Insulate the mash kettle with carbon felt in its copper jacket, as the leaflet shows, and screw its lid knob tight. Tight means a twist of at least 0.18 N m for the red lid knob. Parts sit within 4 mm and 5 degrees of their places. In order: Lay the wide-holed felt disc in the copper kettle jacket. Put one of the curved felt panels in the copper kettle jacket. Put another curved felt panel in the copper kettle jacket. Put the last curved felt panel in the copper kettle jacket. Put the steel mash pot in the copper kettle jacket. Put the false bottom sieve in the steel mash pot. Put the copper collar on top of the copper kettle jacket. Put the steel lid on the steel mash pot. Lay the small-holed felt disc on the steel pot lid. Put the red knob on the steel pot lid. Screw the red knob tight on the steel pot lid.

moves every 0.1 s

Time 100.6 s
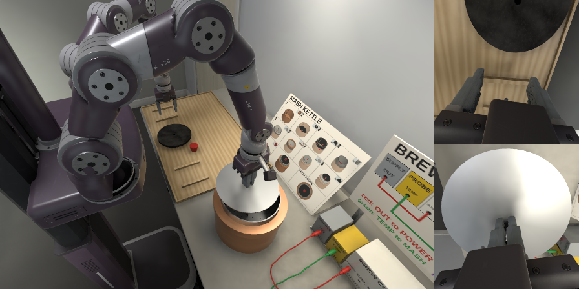C544 R526650357500600500583500555007e494531347 L439681495500600500405499468070e433555484

R513509486
R504506494
R500501498
hold
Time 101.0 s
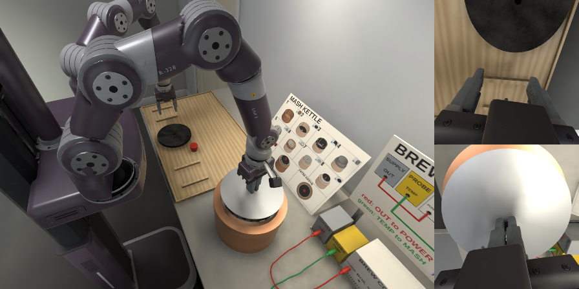C544 R528653355500600500583500555007e497534346 L439681495500600500405499468070e433555484

hold
R499500498
R498501497
R498504497
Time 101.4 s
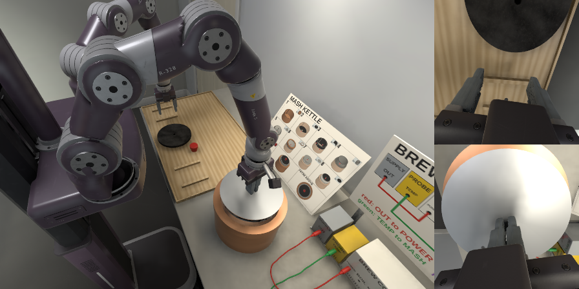C544 R528653354500600500583500555007e497534345 L439681495500600500405499468070e433555484

R498506497
R499507498
R499506499
R499506499
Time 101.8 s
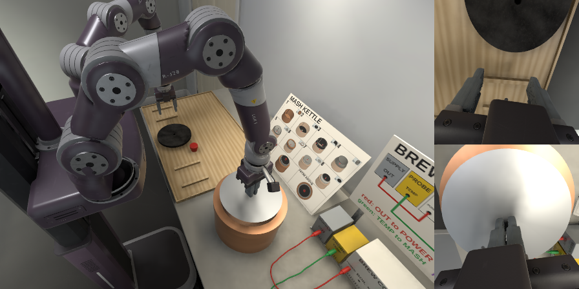C544 R528657354500600500583500555007e498536346 L439681495500600500405499468070e433555484

R499505499499500500500
hold
R499501499500500500500
hold
hold
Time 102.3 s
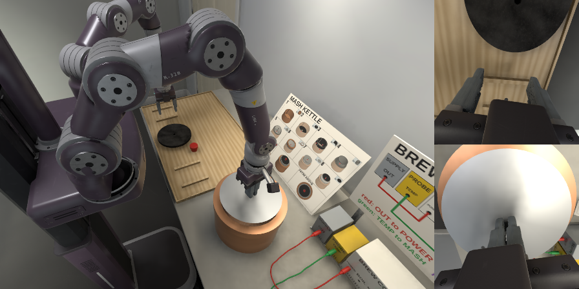C544 R528658354500600499583500555007e499537346 L439681495500600500405499468070e433555484

R499501499500500500519 L500499499500500500490
hold
R499499499
hold
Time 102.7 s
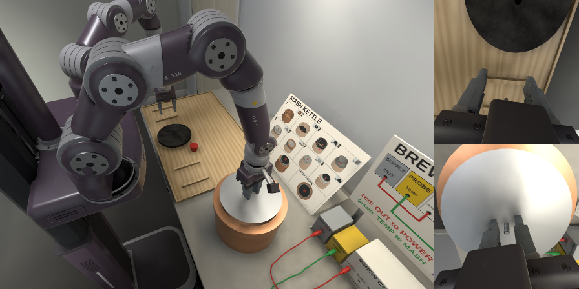C544 R528658354500600499583500555026e499538346 L439681495499600500405499468060e434555484

hold
R499497499
R498489500
R496482504500501500534
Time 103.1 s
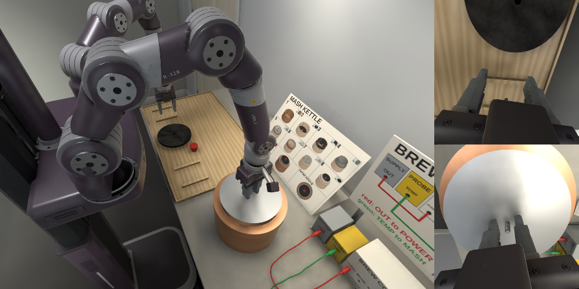C544 R528657354500600499583500555026e498536346 L439681495500600500405499468060e433555484

R485483516
R474489529500502500500
R468497537500503500500 L499499500
R466504541501504501500
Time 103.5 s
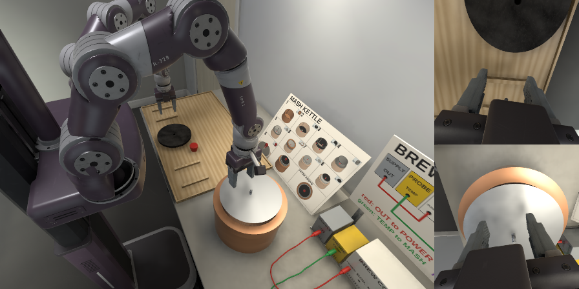C544 R519652365501600499585500553060e491531353 L439681495500600500405499468060e433555484

R465508541501504501500
R464510540501504501500
R464512540501503501500
R464514540501503500500
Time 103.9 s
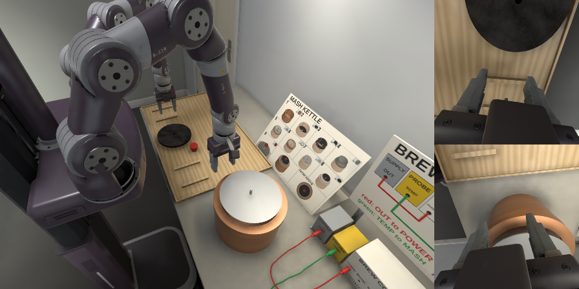C544 R505656382500600499588500548060e484534366 L439681495500600500405499468060e433555484

R465516540501504500500
R465518539501504501500
R465518539501503501500
R465518539501503500500
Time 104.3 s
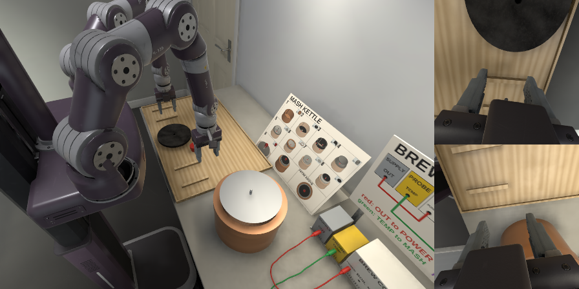C544 R492662397500600498590500544060e476540380 L439681495500600500405499468060e434555484

R465518540502504500500
R465517540502504501500
R466517540501503501500
R466517539501503501500
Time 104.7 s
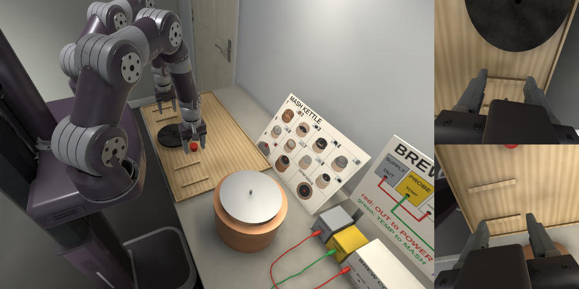C544 R477670417501600499592500539060e466549392 L439681495500600500405499468060e434555483

R466517540501503500500
R466516540501504500500
R467515539502504501500
R470515534502503501500
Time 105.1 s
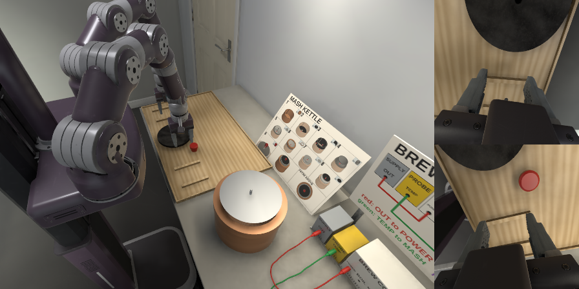C544 R464677434501600499594500534060e456559401 L439681495500600500405499468060e434555483

R478512525
R485507516501501500500
R493503508
R497501502
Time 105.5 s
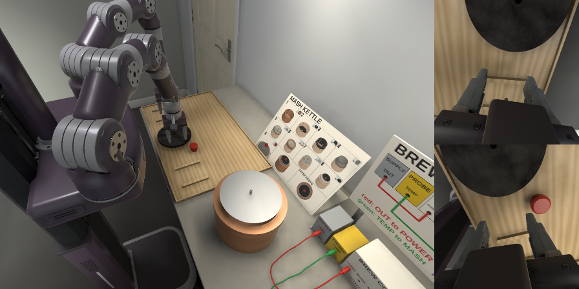C544 R457681442501600499595500532060e451566404 L439681495500600499405499468060e434555483

hold
hold
R499507500 L500507497
R498516502 L501516494
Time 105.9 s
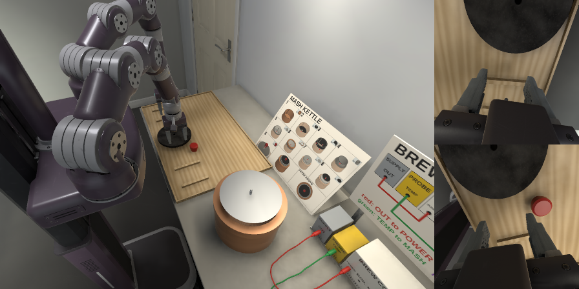C544 R457683443500600500595500532060e451567404 L439683494500600499405499468060e434556484

R497526505 L503525492
R497530506 L503529492
R498529504 L502528492
R498522503 L501522494
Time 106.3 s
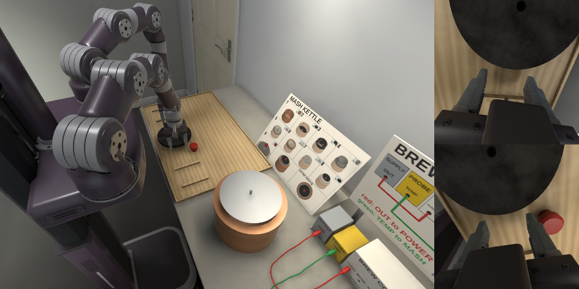C544 R456695445500600499595500532060e450579406 L440695492500600499405499468060e437567485

R498514502 L501514494e504515503
R497508503 L501508494e505508502
R498503504 L501503494e504504501
R498501503 L501500495
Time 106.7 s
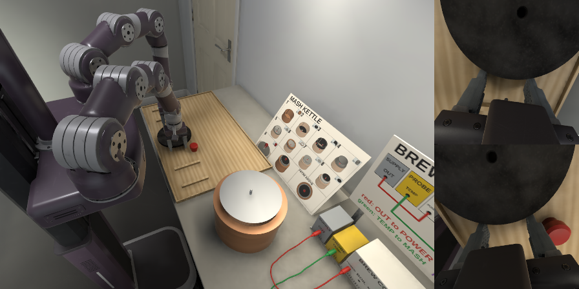C544 R455699446500600499595500532060e450585406 L441699490500600500405500468060e438571485

hold
L500499495500500500500
hold
hold
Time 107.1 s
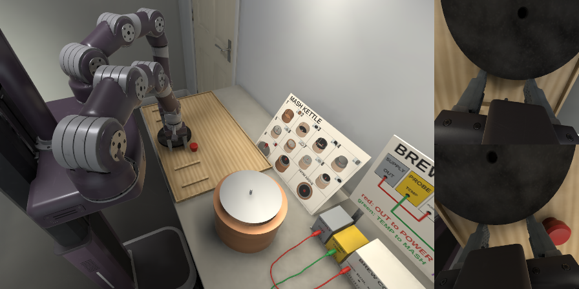C544 R455699446501600499595500532060e450585406 L441698490500600501405500468060e439571485

R499488502 L500489495
R500477500 L501478493
R505466493 L506467486
R511461484 L512462477
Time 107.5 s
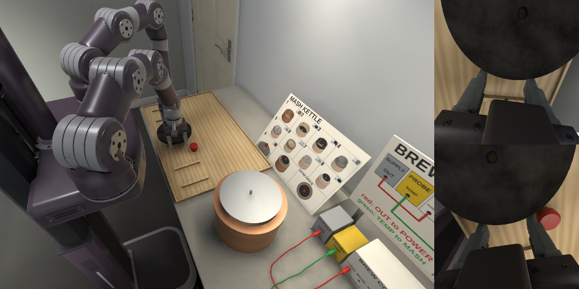C544 R456692445501600499595500532060e450577406 L442691488500600501405500468060e440563483

R520463473 L520465466
R527469465 L527472458
R531474461 L531477454
R531476461 L531478454
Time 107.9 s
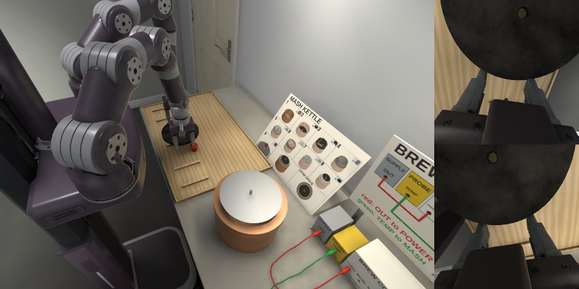C544 R468678428500600500595500532060e458560399 L454677472499600502405500468060e451551470

R530477461 L529478455
R528478461 L529478455
R528478461 L529478455
R529477461 L530478455
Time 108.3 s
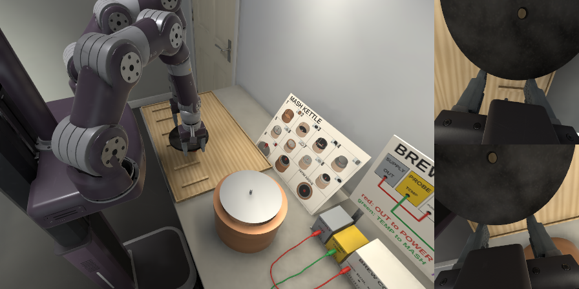C544 R478671412500600500595500532060e468548390 L464670456499600501405500468060e461543453

R530477461 L531478456
R531478461 L532477456
R531478461e513488484 L534476457e501482455
R531478461e521479469 L534475457
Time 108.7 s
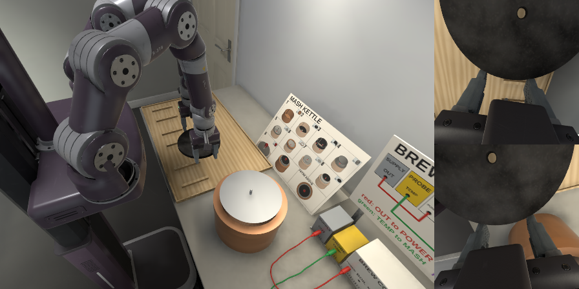C544 R493661393500600499595500532060e477538378 L478661437499600501405499468060e464536435

R530478460e518480466 L533476456
R529479458e516483464 L531479453
R529481459 L531481454
R530482459 L531483454
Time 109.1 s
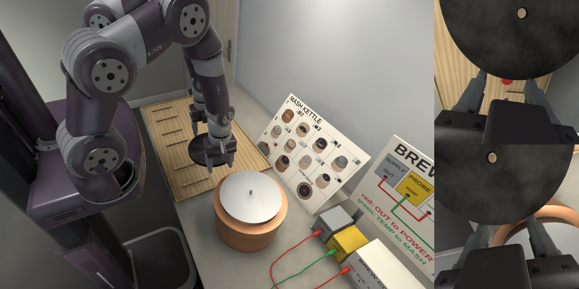C544 R505653375500600500595500532060e484531363 L490652419498600502405499468060e464531419

R530484459 L532484454
R530486458 L532486453
R530488457 L533488452
R531490456 L533491452
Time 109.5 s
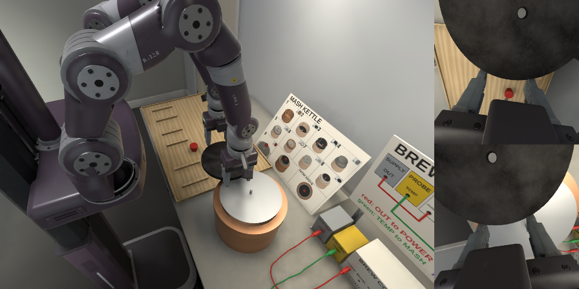C544 R516648359500600500595500532060e489527349 L502648403498600502405499468060e465532407

R530493456 L533493452
R530495457 L532495453
R528497460 L530497455
R525500464 L527499459
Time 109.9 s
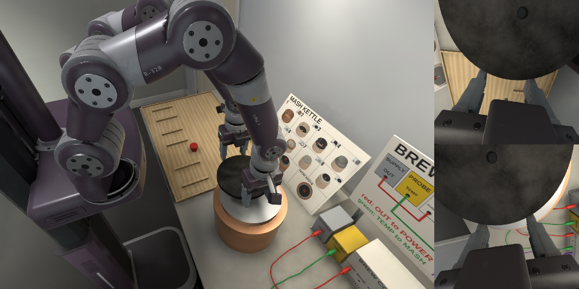C544 R531646338500600500595500533060e494529336 L516647382498600502405499467060e468540397

R517505475 L520504470
R509509486 L512508481
R503506496 L505506491
hold
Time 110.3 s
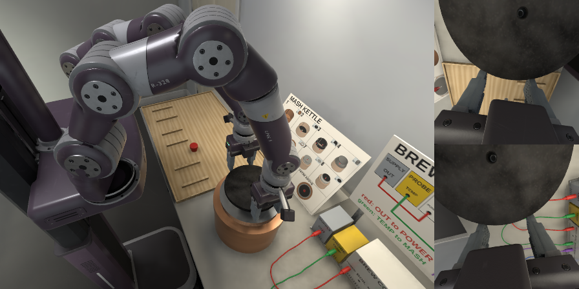C544 R535649332500600500595500532060e498532332 L520650376498600501405499467060e471547393

hold
R497499502
hold
hold
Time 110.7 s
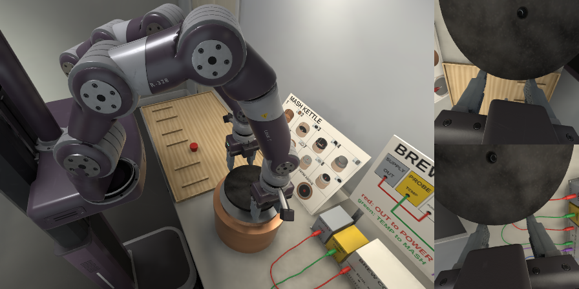C544 R535649332501600499595500532060e498532332 L520649376499600501405499467060e471547393

hold
hold
R497501503 L500501499
R497504504 L500503499
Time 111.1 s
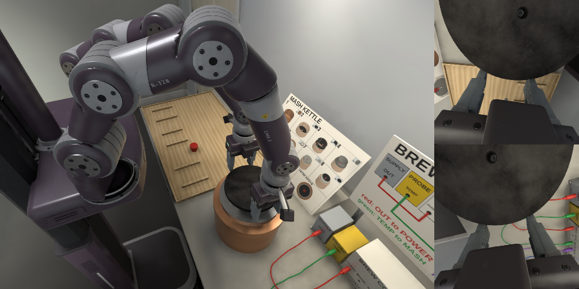C544 R535650332501600499595500532060e498533332 L520650376499600501405499468060e471547393

R497505504 L500504498
R497505503 L500503498
R497504503 L500503497
R497503503 L500503498
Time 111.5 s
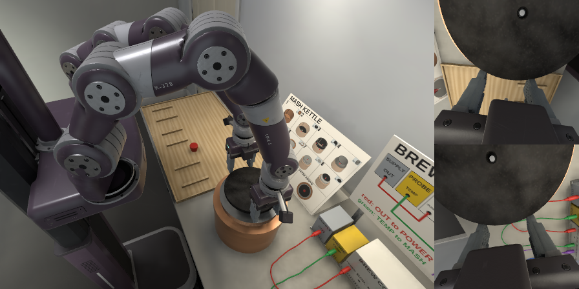C544 R535652332501600499595500532060e499534332 L520653376499600501405499467060e472548392

R497505503 L500504498
R497507504 L500506498
R497510503 L500508497
R497510503 L500508497
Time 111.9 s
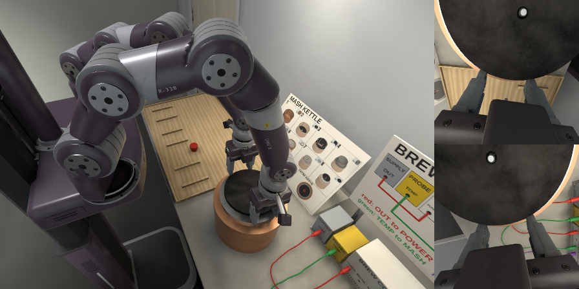C544 R535656332501600499595500532060e501537332 L520656376499600501405499467060e473551392

R497508503 L500507497
R497505504 L500504497
L500501497
hold
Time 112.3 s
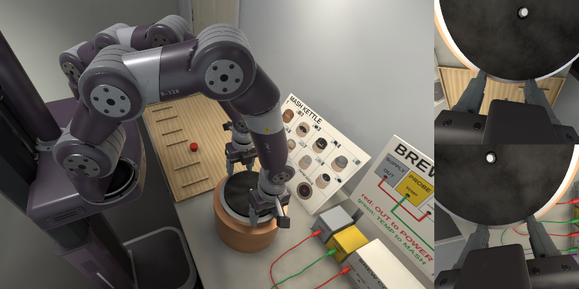C544 R535658332501600499595499532060e502539332 L520658376499600501405500467060e473552392

hold
R498500501 L499500499
R499499499 L498500502
R500498496 L497499505
R501496494 L497496507
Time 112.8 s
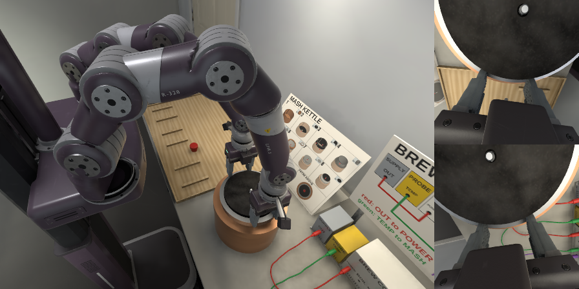C544 R535658332500600500595500532060e502539331 L520658377500600500405500468060e473552392

R500488496 L497486506
R497478501 L495478507
R491471512 L489473518
R484471525500500500504 L481475532
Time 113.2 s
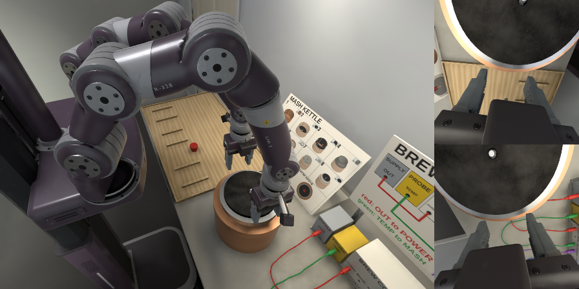C544 R535651332501600500595499532060e498533332 L518651381500600500405500468060e470544396

R478482538 L475485543
R474495547 L471495549
R472504549 L470501551
R472506549 L471501550
